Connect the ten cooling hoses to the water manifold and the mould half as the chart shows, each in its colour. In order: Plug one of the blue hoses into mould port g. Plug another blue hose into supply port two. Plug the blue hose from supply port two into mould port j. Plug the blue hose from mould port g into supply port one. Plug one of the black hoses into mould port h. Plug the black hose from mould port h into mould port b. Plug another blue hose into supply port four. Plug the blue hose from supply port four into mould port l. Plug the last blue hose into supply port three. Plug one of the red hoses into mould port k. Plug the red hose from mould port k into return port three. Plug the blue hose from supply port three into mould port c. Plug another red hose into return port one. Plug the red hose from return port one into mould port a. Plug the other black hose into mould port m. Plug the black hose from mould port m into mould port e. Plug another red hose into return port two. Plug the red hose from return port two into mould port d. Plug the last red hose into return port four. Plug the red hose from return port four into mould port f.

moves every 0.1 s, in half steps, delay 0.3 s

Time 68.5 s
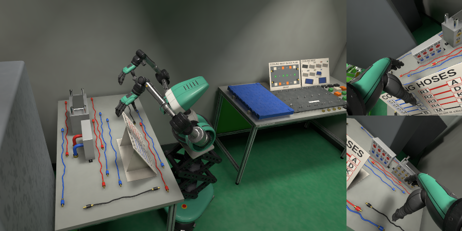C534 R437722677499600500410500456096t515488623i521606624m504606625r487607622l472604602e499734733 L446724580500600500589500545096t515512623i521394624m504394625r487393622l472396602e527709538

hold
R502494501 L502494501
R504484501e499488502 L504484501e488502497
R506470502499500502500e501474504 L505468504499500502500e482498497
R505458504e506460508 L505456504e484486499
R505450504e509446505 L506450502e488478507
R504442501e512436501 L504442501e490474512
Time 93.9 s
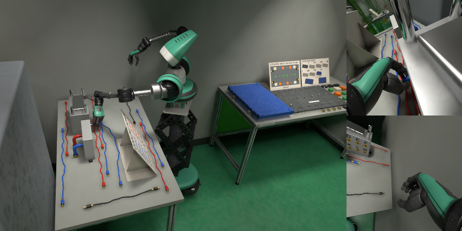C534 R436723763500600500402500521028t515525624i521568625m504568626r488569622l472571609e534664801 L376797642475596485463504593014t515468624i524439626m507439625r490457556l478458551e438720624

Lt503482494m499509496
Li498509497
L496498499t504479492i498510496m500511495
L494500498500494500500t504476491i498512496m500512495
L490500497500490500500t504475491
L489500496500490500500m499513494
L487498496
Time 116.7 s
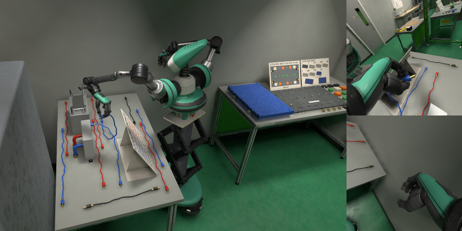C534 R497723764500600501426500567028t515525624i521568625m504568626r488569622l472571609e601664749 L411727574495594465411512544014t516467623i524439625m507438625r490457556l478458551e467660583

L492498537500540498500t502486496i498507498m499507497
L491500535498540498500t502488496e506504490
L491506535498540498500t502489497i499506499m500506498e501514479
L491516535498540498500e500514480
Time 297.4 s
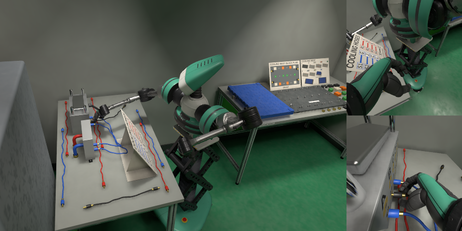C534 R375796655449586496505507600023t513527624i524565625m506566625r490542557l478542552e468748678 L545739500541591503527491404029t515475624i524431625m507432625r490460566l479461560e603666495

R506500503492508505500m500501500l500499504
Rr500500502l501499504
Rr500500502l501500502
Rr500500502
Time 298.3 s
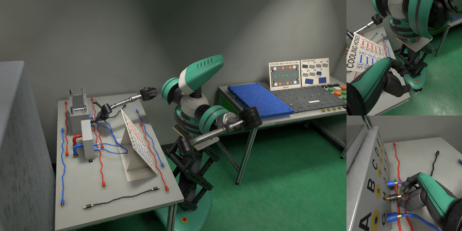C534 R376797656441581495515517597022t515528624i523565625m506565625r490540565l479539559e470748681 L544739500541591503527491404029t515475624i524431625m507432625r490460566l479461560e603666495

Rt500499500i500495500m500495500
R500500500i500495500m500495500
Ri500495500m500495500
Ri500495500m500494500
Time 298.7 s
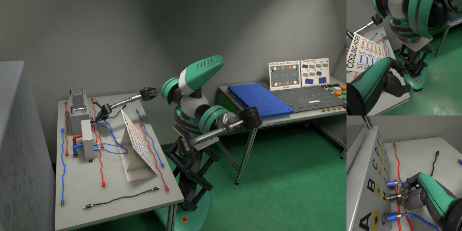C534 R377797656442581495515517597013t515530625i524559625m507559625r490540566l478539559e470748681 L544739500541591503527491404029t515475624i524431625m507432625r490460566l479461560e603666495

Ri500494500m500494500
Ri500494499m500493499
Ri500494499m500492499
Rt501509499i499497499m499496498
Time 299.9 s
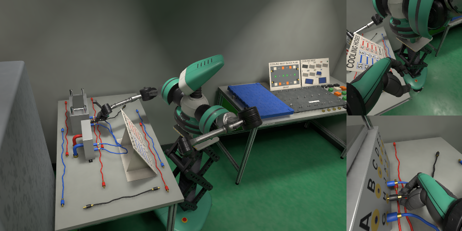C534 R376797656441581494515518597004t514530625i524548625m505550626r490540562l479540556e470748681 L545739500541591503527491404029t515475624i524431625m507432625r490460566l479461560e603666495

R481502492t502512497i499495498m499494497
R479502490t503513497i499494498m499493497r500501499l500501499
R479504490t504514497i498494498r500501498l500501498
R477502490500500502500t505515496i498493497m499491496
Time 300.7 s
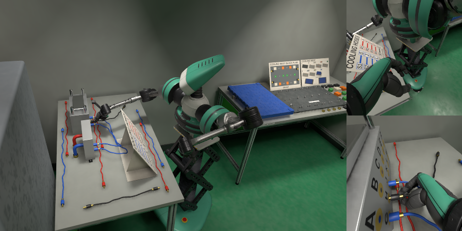C534 R375797656442581496516517597002t510534624i525550626m506552627r490542557l478541552e469750678 L545739500541591503527491404029t515475624i524431625m507432625r490460566l479461560e603666495

R482498498
R482502500
R488504497t505509498i498493497m500492496l501500501
R489504493t506509498i498494498r500499502l501499502
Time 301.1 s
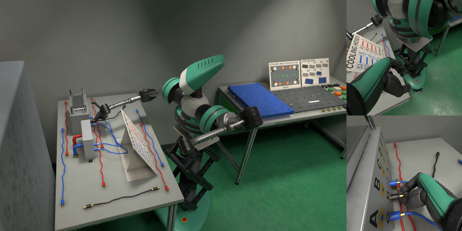C534 R374796655441581495516517597001t510534624i525550626m506552627r490543556l478542551e468750677 L545739500541591503527491404029t515475624i524431625m507432625r490460566l479461560e603666495

hold
Rr500499503l500499502
hold
hold
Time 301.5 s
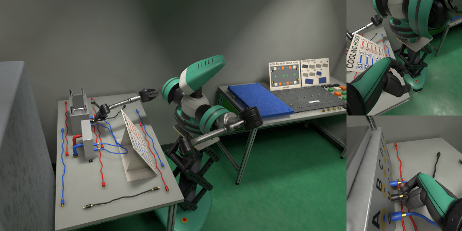C534 R374796655441581495516517597002t511534624i525550626m507552627r490542557l479541552e469750677 L545739500541591503527491404029t515475624i524431625m507432625r490460566l479461560e603666495

R496504498
R504504502
R506504503
R511502505t505512497i497493497m498491496
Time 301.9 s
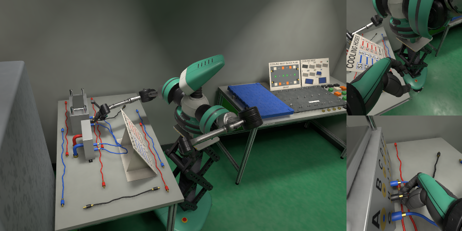C534 R374796655441581495516517597002t511533624i525550626m507552627r490542560l478541554e469750678 L545739500541591503527491404029t515475624i524431625m507432625r490460566l479461560e603666495

hold
Rt504515496i497492497m498491495r500500499
hold
Rt504517495i497491497m499490495r500501498l500501498
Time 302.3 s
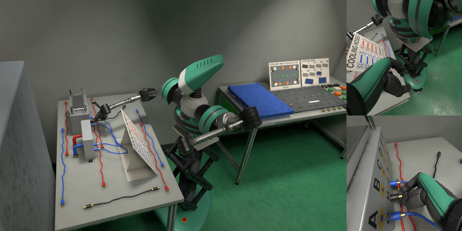C534 R374796655441580495515518597003t512532625i525549625m506551627r490542560l478541554e470749680 L544739500541591503527491404029t515475624i524431625m507432625r490460566l479461560e603666495

Rm500490495
Rt504512497i498498499m501497497r500500501l501500500
Rt504501499i499509501m501509498r500498503l500500503
Rt503494500i499517501m500518499r500497505l500499504
Rt502492499i500517500m499516498r500499506
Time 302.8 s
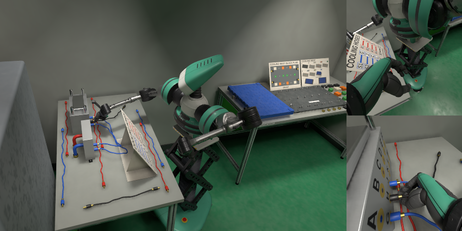C534 R375796656441580495515518597002t512532625i525549625m507551627r490542558l478541552e470749680 L544739500541591503527491404029t515475624i524431625m507432625r490460566l479461560e603666495

Rt501493499i499513499m499511499l500499502
Rt500497500i499506499m500503500r500500502l500500502
Ri499501500r500500502
R500496500r500500501
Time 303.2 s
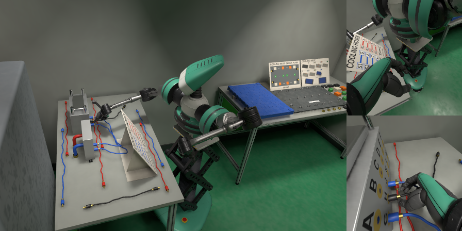C534 R376796656441581495515517597028t515525624i524568625m506568625r490540565l478540557e470749680 L545739500541591503527491404029t515475624i524431625m507432625r490460566l479461560e603666495

R508478503500498500500t500501500l501499502
R515456506502496500500
R515442506508486499500
R511438505514476498500e502444538
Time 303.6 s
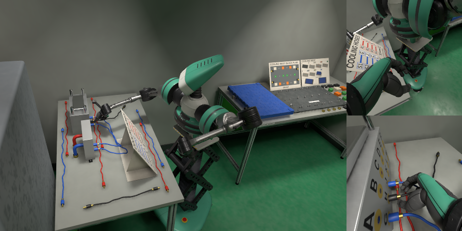C534 R376795656441581495515517597028t515525624i523568626m506569625r490540566l478540558e470748681 L544739500541591503527491404029t515475624i524431625m507432625r490460566l479461560e603666495

R504442504518470500500e502440536
R500446502520468500500
R500448502520466500500
R500444504518468502500
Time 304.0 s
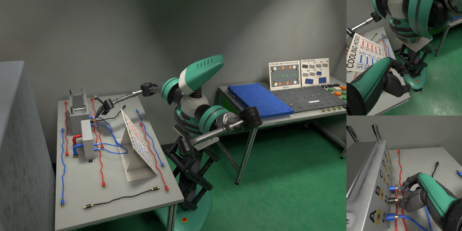C534 R378783657442581493501508600028t515525624i523568626m506569625r490540566l479539559e471738688 L545739500541591503527491404029t515475624i524431625m507432625r490460566l479461560e603666495

R500432500514474502500
R500420496512478503500e496346502
R500410496508486501500
R500404504
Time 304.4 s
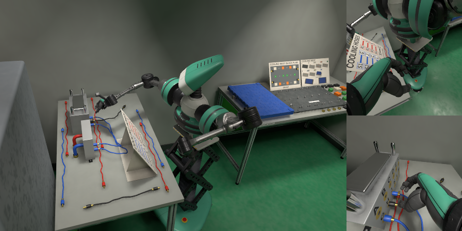C534 R378771657443582492479495598028t515525624i523568626m506569625r490540566l479539559e472719694 L544739500541591503527491404029t515475624i524431625m507432625r490460566l479461560e603666495

R500416502500498498500
R500434502
R500462502
hold
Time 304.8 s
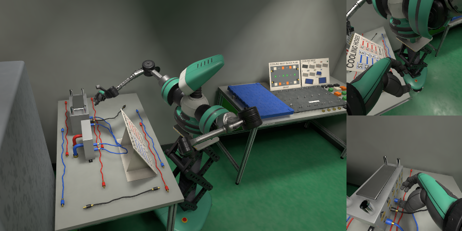C534 R379753657443582491472491596028t515525624i523568626m506569625r490540566l479539559e473698693 L545739500541591503527491404029t515475624i524431625m507432625r490460566l479461560e603666495

R498498500
hold
hold
B499497502
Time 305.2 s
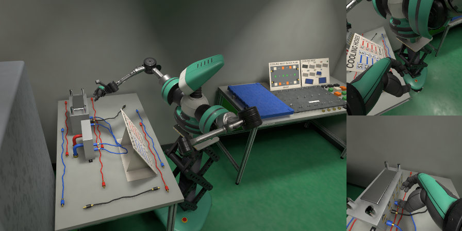C534 R378748657443582491472492596028t515525624i523568626m506569625r490540566l479539559e474696693 L544739500541591503527491404029t515475624i524431625m507432625r490460566l479461560e603666495

B496492507
B492484512
B489476518
B486469523
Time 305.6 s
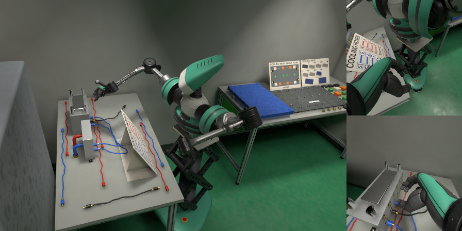C534 R378748656443582490471491595028t515525624i523568626m506569625r490540566l479539559e473696694 L545739501541591504528491404029t515475624i524431625m507432625r490460566l479461560e603666497

R499502508500500500500 B484464527
B482460530
B481458532
B480457533
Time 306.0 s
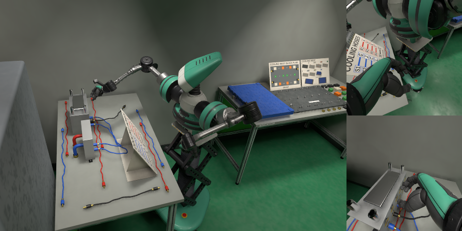C534 R372748659444582487466491593028t515525624i523568626m506569625r490540566l479539559e465696702 L549739514541591506533491406029t515475624i524431625m507432625r490460566l479461560e607666513

B480457532
B481459531
B483463528
B485468524
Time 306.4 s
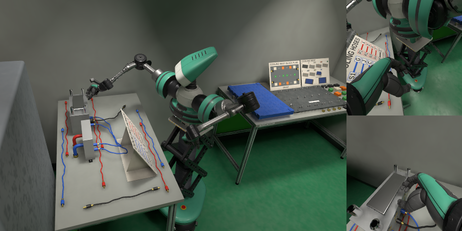C534 R362748661446582481456491589028t515525624i523568626m506569625r490540566l479539559e452696712 L553739535540591510543491410029t515475624i524431625m507432625r490460566l479461560e611666537

B488475519
B492483514
B496490508
hold
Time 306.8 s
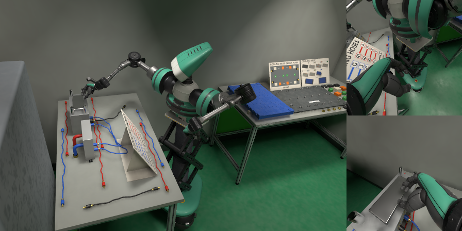C534 R356748662447582478450492586028t515525624i523568626m506569625r490540566l479539559e441696719 L554739549539591512549491413029t515475624i524431625m507432625r490460566l479461560e612666556

hold
hold
hold
hold
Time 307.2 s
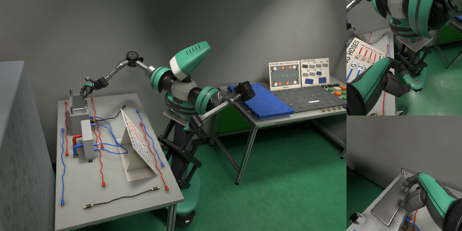C534 R355748661447582477450491586028t515525624i523568626m506569625r490540566l479539559e439696720 L554739550539591513549491414029t515475624i524431625m507432625r490460566l479461560e612666559

hold
hold
hold
hold
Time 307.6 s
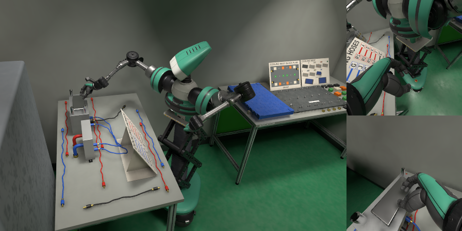C534 R355748661447582477450491586028t515525624i523568626m506569625r490540566l479539559e439696720 L554739550539591513549491414029t515475624i524431625m507432625r490460566l479461560e612666559

R498498498500498500500
R495494495500494502500
R489490488501488506500
R484482482503482510500
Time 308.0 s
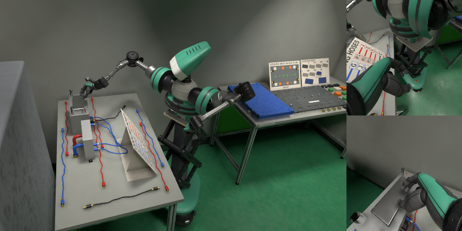C534 R355748661447582477449491586028t515525624i523568626m506569625r490540566l479539559e439696720 L554739550539591513549491414029t515475624i524431625m507432625r490460566l479461560e612666559

R482478473504474513500
R480470467506468515500
R479464461508462517500
R480460455511456520500
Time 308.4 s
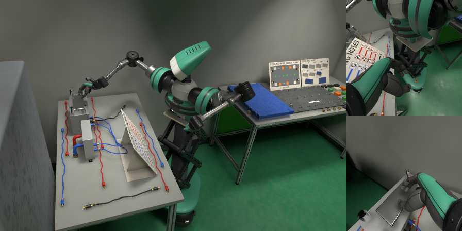C534 R352745657445579472440486579028t515525624i523568626m506569625r490540566l479539559e440695720 L554739550539591513549491414029t515475624i524431625m507432625r490460566l479461560e612666559

R485456449517448523500
R492452444520444527500
R500452441524438530500
R512456441530434530500e515486510
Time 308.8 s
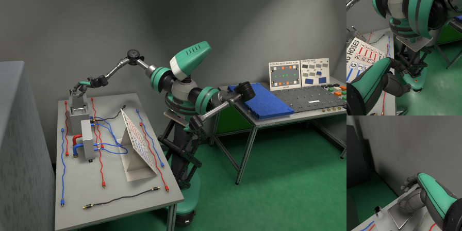C534 R348737648445575462422471555028t515525624i523568626m506569625r490540566l479539559e441692721 L554739550539591513549491414029t515475624i524431625m507432625r490460566l479461560e612666559

R524462443536430531500e516486512
R536470446540428534500
R549480454544426534500
R559496466550424535500
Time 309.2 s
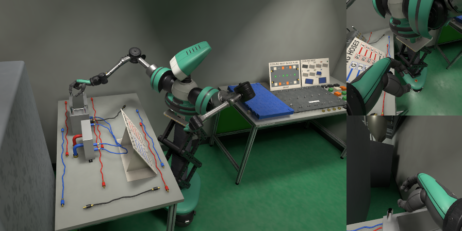C534 R350728635449573454416446507028t515525624i523568626m506569625r490540566l479539559e444688722 L554739550539591513549491414029t515475624i524431625m507432625r490460566l479461560e612666559

R569510481554422534500
R575524498558422532500
R580536517560422531500
R582548538561422527500
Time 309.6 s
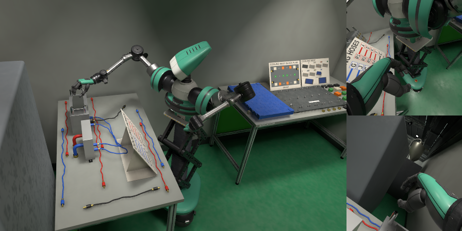C534 R361726628455578456443437447028t515525624i523568626m506569625r490540566l479539559e449684725 L554739550539591513549491414029t515475624i524431625m507432625r490460566l479461560e612666559

R581556558561424523500e528490516
R576560579562426519500e528492516
R573560599563428513500e528490516
R569554615562432507500e526488514
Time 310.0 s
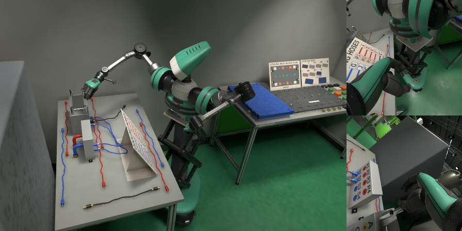C534 R378736635459586469495464407028t515525624i523568626m506569625r490540566l479539559e455681728 L554739550539591513549491414029t515475624i524431625m507432625r490460566l479461560e612666559

R566548624560436502500e527490512
R560540632559440496500e527494512
R558530635556444492500e525496511
R552518636552450487500e523496511
